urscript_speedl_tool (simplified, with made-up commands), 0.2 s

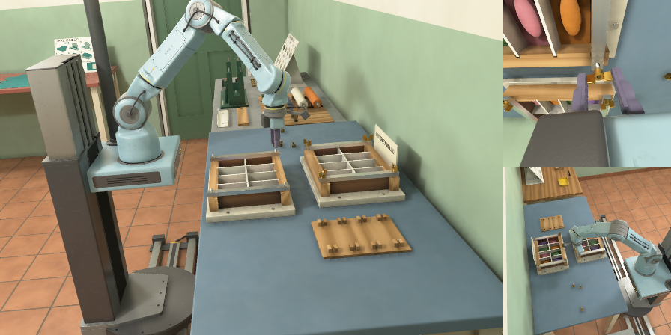R 46 497 1359, 0 100 0, -24 0 97, 33. Base. Camera 603, -3 39 92, 100 7 0

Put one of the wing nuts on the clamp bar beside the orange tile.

speedl(in_tool([0.001, -0.002, 0.006, 0.00, 0.00, -0.02]), a=5)
rq_move(255)
set_base([0.000, 0.000, 0.00])
